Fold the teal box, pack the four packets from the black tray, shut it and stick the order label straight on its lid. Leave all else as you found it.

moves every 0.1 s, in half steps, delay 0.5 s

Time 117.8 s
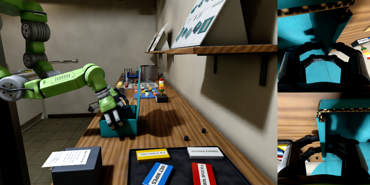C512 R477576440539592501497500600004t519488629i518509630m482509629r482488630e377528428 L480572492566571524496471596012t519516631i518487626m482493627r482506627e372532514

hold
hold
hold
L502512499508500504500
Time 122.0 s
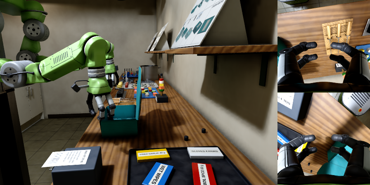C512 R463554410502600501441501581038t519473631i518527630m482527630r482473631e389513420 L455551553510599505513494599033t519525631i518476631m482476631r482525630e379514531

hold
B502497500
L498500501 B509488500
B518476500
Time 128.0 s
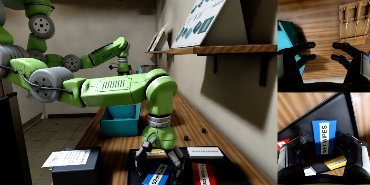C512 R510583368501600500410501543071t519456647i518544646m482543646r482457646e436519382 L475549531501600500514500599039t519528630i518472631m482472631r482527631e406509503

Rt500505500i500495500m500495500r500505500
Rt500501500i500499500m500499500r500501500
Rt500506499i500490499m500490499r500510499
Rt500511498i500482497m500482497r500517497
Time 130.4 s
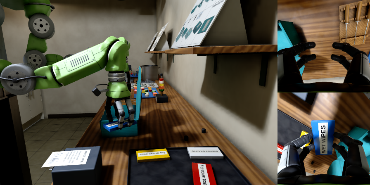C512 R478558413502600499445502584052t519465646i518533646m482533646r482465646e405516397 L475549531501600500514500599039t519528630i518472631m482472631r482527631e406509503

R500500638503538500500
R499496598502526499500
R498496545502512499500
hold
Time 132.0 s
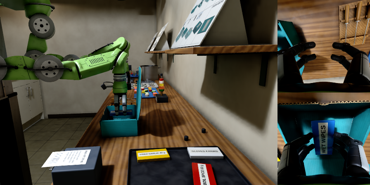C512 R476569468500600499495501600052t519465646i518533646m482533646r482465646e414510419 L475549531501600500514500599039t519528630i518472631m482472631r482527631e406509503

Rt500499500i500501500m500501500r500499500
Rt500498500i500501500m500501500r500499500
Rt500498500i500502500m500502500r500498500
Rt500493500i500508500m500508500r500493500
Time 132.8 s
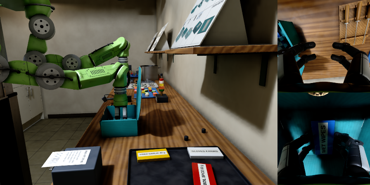C512 R476582469500600499494501600057t519463647i518536647m482536647r482463646e414517420 L475549531501600500514500599039t519528630i518472631m482472631r482527631e406509503

Rm500501500
hold
hold
R495450494
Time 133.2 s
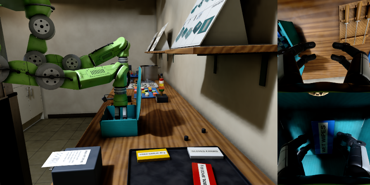C512 R476582469500600499494501600071t519456647i518543647m482543647r482456647e414517420 L475549531501600500514500599039t519528630i518472631m482472631r482527631e406509503

R491402489
R492384481500498500500
R493400469498492501500
R500428436498478501500
R504458402500462503500
R503484375500452503500
R500496362498446501500
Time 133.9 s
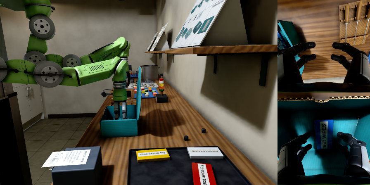C512 R475573468501600500495500600071t519456647i518544647m482544647r482456646e413513419 L475549531501600500514500599039t519528630i518472631m482472631r482527631e406509503

R502504355498442501500
R505504355498440501500
R516502359497436500500
R526500369497436500500t500497500i500503500m500503500r500498500
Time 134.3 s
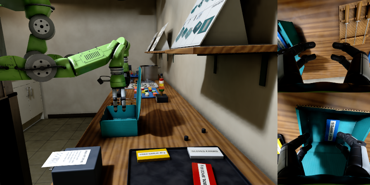C512 R475557456501600500480500598071t519456647i518544647m482544647r482456646e410509413 L475549531501600499514500599039t519528630i518472631m482472631r482527631e406509503

R541504391497436500500t500496500i500504500m500504500r500496500
R554508416497440500500t500498500i500503500m500502500r500498500
R563510442497442500500t500494500i500507500m500506500r500493500
R569510458499446498500t500498500i500503500m500502500r500497500
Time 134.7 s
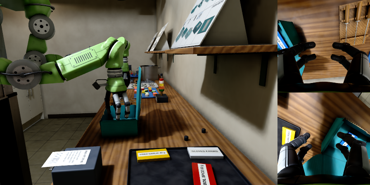C512 R475557424501600501439500579071t519456647i518544647m482544647r482456646e404514399 L475549531501600500514500599039t519528630i518472631m482472631r482527631e406509503

R573508473499446498500t500493500i500507500m500507500r500493500
R575508481499448498500t500498500i500501500m500502500r500498500
R577508484500448497500t500494500i500506500m500507500r500494500
R573506485500452497500t500489500i500510500m500511500r500490500
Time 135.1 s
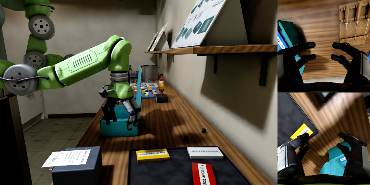C512 R484559403500600501411500545078t519453647i518547647m482547647r482453647e413517395 L475549531502600500514500599039t519528630i518472631m482472631r482527631e406509503

R545502489499470496500t500487500i500515500m500515500r500485500
R515498496499488496500t500489500i500513500m500513500r500487500
R499498498t500493500
Rt500496500
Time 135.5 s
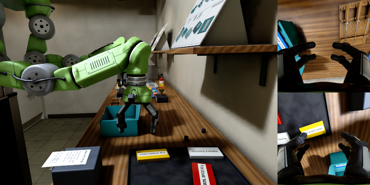C512 R497561398499600501401499513089t519447647i518553647m482552647r482447647e424516394 L475549531502600500514500599039t519528630i518472631m482472631r482527631e406509503

hold
Rt500501500i500499500m500498500r500501500
R501520502500498500500t500501500i500499500m500499500
R501552502
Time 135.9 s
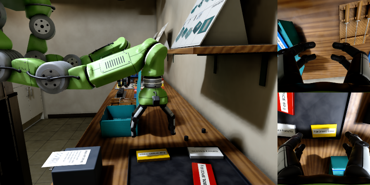C512 R507562395500600501400500491117t519434647i518567647m482567647r482433647e433515394 L475549531501600500514500599039t519528630i518472631m482472631r482527631e406509503

R501572502500498500500i500501500r500499500
R502574499500498497500r500499500
R500566497
R498558494
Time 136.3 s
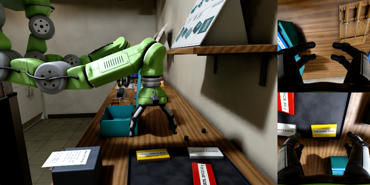C512 R507562395501600501400501491123t519430647i518570647m482570647r482430647e433515394 L475549531502600500514500599039t519528630i518472631m482472631r482527631e406509503

R498538494
R498516497
R497502500
Rt500501500
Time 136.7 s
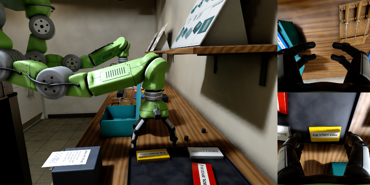C512 R508574395500600501401500489123t519431647i518570647m482569647r482430647e433520394 L475549531501600500514500599039t519528630i518472631m482472631r482527631e406509503

Rt500505500i500496500m500496500r500505500
hold
Rt500504500i500496500m500496500r500504500
Ri500496500m500497500r500503500
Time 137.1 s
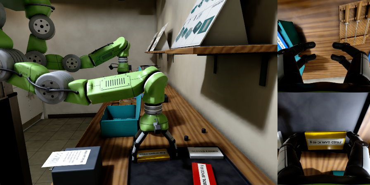C512 R508583394501600501401501489123t519431647i518570647m482569647r482430647e432523393 L475549531501600500514500599039t519528630i518472631m482472631r482527631e406509503

Rt500499501i500497501m500497501r500503501
Rt500505501i500490502m500489502r500511502
Rt500512502i500481502m500481502r500520502
Rt500514502i500477502m500477502r500522502
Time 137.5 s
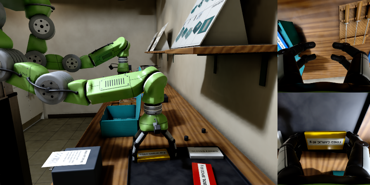C512 R508583395501600501401501489115t519436647i518566647m482565647r482435647e432523394 L475549531501600500514500599039t519528630i518472631m482472631r482527631e406509503

Rt500512501r500522501
Rt500510501i500483502m500482502r500519502
Rt500511501i500481502m500480502r500521502
Ri500480502
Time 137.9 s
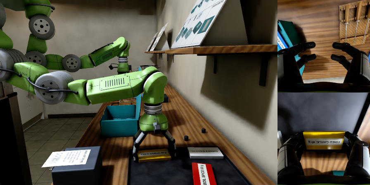C512 R508583395501600501401501489107t519439648i518562648m482561648r482439648e432523394 L475549531501600500514500599039t519528630i518472631m482472631r482527631e406509503

Rr500522501
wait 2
R495454497
R489412493500502500500
R472398500500514500500
R446416510500532500500
R408438520500556500500
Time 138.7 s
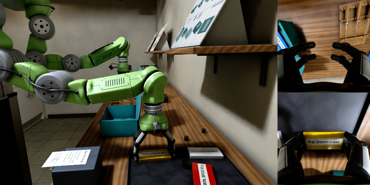C512 R508583395501600501401501489104t519440648i518560648m482560648r482440648e432523394 L475549531501600500514500599039t519528630i518472631m482472631r482527631e406509503

R380458526501576502500
R381476544501582504500
R403486565501580504500
R432494595501576504500
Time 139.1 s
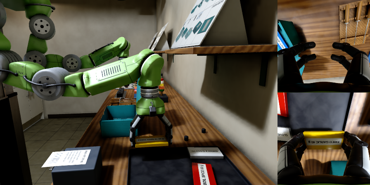C512 R504568395502600501400502496103t519440648i518560648m482560648r482440648e430520393 L475549531501600500514500599039t519528630i518472631m482472631r482527631e406509503

R455498617502572503500e478480527
R476500634502568503500e502482534
R485500642501564502500
R489502644501562502500
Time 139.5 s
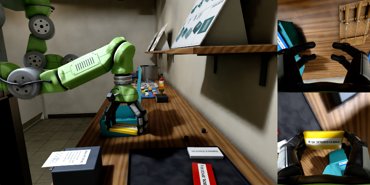C512 R483560403503600500411503546103t519440648i518560648m482560648r482440648e411519395 L475549531501600500514500599039t519528630i518472631m482472631r482527631e406509503

R492502644503560500500
R495502642504558499500
R497502631504554499500
R496500585503534500500
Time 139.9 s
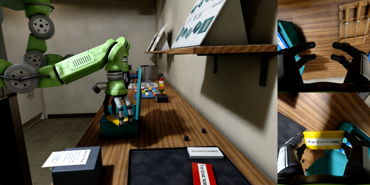C512 R476559428502600499445502583103t519440648i518560648m482560648r482440648e404515401 L475549531501600500515500599039t519528630i518472631m482472631r482527631e406509503

R498498532502514499500
hold
hold
hold
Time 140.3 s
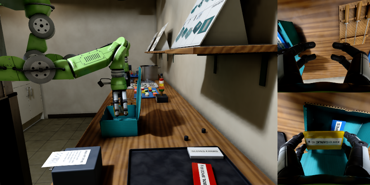C512 R476560458501600498484502599103t519440648i518560648m482560648r482440648e410510412 L475549531501600500514500599039t519528630i518472631m482472631r482527631e406509503

hold
R501534507
R500568513
R497578512
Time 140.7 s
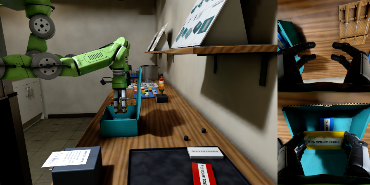C512 R476561465501600499494501600103t519440648i518560648m482560648r482440648e413507418 L475549531501600500514500599039t519528630i518472631m482472631r482527631e406509503

R497566510502500499500
R495556504
R494546499t500508501i500485502m500485502r500516502
R496526498t500503501i500495501m500495501r500505501
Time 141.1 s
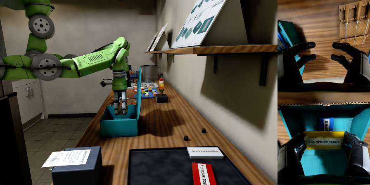C512 R476568466500600499494501600103t519440648i518560648m482560648r482440648e414510419 L475549531501600500514500599039t519528630i518472631m482472631r482527631e406509503

R499510498t500499500i500501500m500501500r500499500
Rt500499500i500501500m500501500r500499500
Rt500499500i500501500m500502500r500499500
Rt500498500i500502500m500502500r500498500
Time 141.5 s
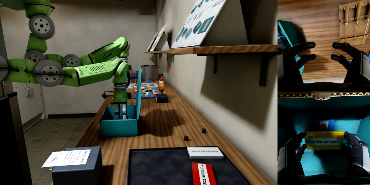C512 R476580468500600499494501600104t519440648i518560648m482560648r482440648e414515419 L475549531501600500514500599039t519528630i518472631m482472631r482527631e406509503

Rt500494500i500505500m500505500r500495500
Ri500506500m500505500r500494500
Rt500496499i500504499m500503499r500497499
Ri500501499m500501499r500499499
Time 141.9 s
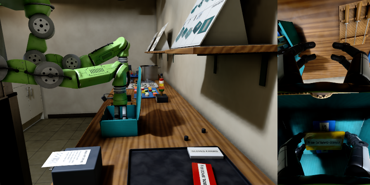C512 R476581468501600499494501600108t519438648i518562648m482562648r482438647e414515419 L475549531502600500514500599039t519528630i518472631m482472631r482527631e406509503

Rm500501499
Rr500499500
hold
hold
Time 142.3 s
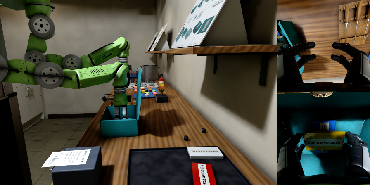C512 R476581468501600499494501600120t519432648i518568647m482568648r482432647e413516419 L475549531501600500514500599039t519528630i518472631m482472631r482527631e406509503

R495448497
R494400492
R495390478499500493500e487472487
R497412454500502487500
R501444418500506472500
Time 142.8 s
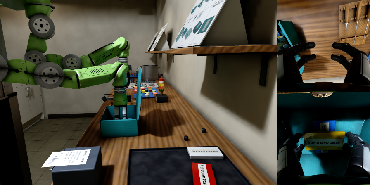C512 R476581468501600499494501600121t519431647i518568647m482568647r482431647e413516419 L475549531501600500514500599039t519528630i518472631m482472631r482527631e406509503

R504470387499508457500
R505488365499508450500
R508490356500508449500
R515492352499510457500
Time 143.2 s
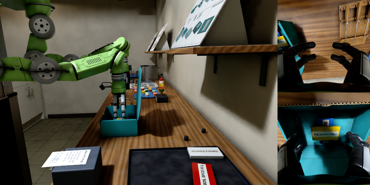C512 R475562464506600500495500600121t519431647i518568647m482568647r482431647e410511416 L475549531501600500514500599039t519528630i518472631m482472631r482527631e406509503

R520496356496512470500
R530502364496512483500
R536506372497512492500
R554508385498510497500
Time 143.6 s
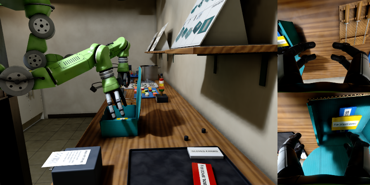C512 R477558442534594500500500600121t519431647i518568647m482568647r482431647e395518403 L475549531501600500514500599039t519528630i518472631m482472631r482527631e406509503

R574510397499510498500i500501500m500501500r500499500
R598514411499510498500
R611520421497508500500t500499500
R621522427499506498500
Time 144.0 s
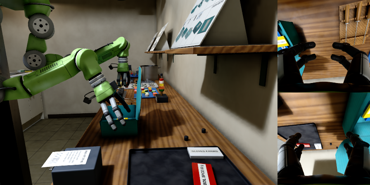C512 R483557413550586496507500600121t519431647i518568647m482568647r482431647e380524393 L475549531501600500514500599039t519528630i518472631m482472631r482527631e406509503

R623520427499506498500
R624520424499508498500
R622522426499508498500i500501500m500501500
R622522428499508496500
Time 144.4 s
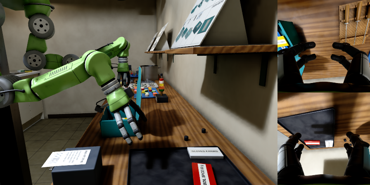C512 R500560393550586493514500599122t519431647i518569647m482569646r482430647e390525394 L475549531502600500514500599039t519528630i518472631m482472631r482527631e406509503

R617520432499506496500
R583512450
R535502477499502498500
hold
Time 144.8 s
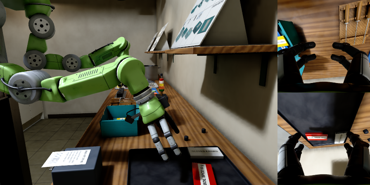C512 R526565378549587491518500598123t519430647i518569647m482569646r482430647e415521390 L475549531502600500514500599039t519528630i518472631m482472631r482527631e406509503

R496496501
hold
Ri500499500m500499500
R501518504
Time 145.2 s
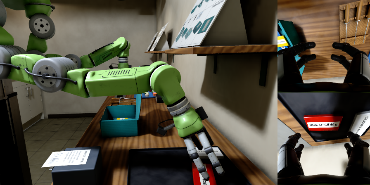C512 R547570366549587489521500598124t519430647i518570646m482570646r482430647e438511384 L476549531501600500514500599039t519528630i518472631m482472631r482527631e406509503

R502542512
R500550513499502498500
R499540508t500501500i500499500m500499500r500501500
R497528505t500503500i500496501m500495501r500504501
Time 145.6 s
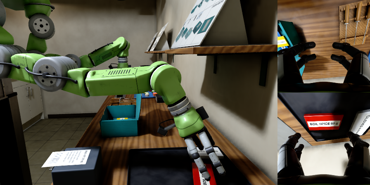C512 R547569366549586488522501598124t519430647i518570647m482570646r482430647e439511384 L475549531502600500514500599039t519528630i518472631m482472631r482527631e406509503

R498514507t500500499i500499500m500499500r500501500
R499508506t500501501i500498501m500498501r500502501
R500504503t500506502i500491502m500491502r500509502
R498504501t500512503i500483503m500484503r500516503
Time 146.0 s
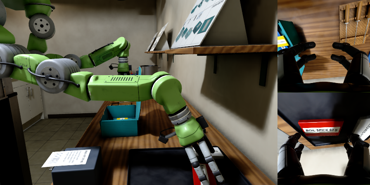C512 R547577368549586488523501597123t519430647i518569647m482569646r482430647e440512384 L475549531501600500514500599039t519528630i518472631m482472631r482527631e406509503

R497502500t500514502i500479503m500480503r500520503
R495504497t500511501i500481502m500484501r500516501
Rt500511501i500480501m500488500r500512500
Rt500514500i500477500m500490499r500509499
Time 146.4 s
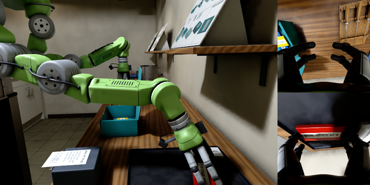C512 R547581369550586487523501597119t519431647i518567647m482567647r482433647e440513385 L475549531502600500514500599039t519528630i518472631m482472631r482527631e406509503

Rt500516500i500474500m500491498r500509498
Rt500517500i500474500
Rt500513500i500479500m500502499r500499499
R496502498t500508500i500485500m500510499r500490499
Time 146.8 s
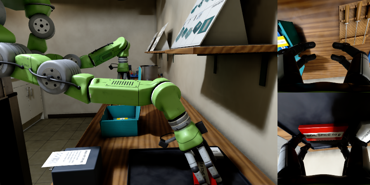C512 R548580369550586488523501597105t518439648i518561648m482544650r482456650e440513385 L475549531501600500514500599039t519528630i518472631m482472631r482527631e406509503

R493470498t500506501i500489501m500514500r500486500
R487426500t500505500i500491501m500513499r500487499
R460410514500498500500t500504500i500493501m500509499r500491499
R421430535500496500500t500504501i500494501m500506499r500494499
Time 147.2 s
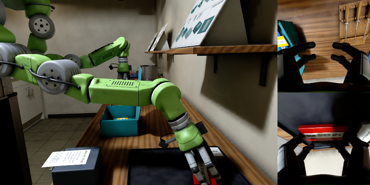C512 R548581369550586488523501597104t518440647i518561647m482536648r482463648e440513385 L475549531501600500514500599039t519528630i518472631m482472631r482527631e406509503

R389454553500494500500t500504501m500504500r500495500
R376466563500494500500t500504501i500495501m500503500
R370472571501492502500r500498500
R369474574500492503500t500507501i500490501m500497500r500504500
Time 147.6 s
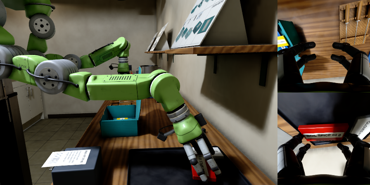C512 R544570370550586488522501598106t518439646i518561646m482551647r482448648e435514386 L475549531501600500514500599039t519528630i518472631m482472631r482527631e406509503

R371474572500494503500t500511501i500484501m500490500r500510500
R372476571501494502500t500516501i500476501m500483500r500517500
R385480577501492502500m500485500r500515500
R399486585501492502500t500513502i500482502m500496501r500504501
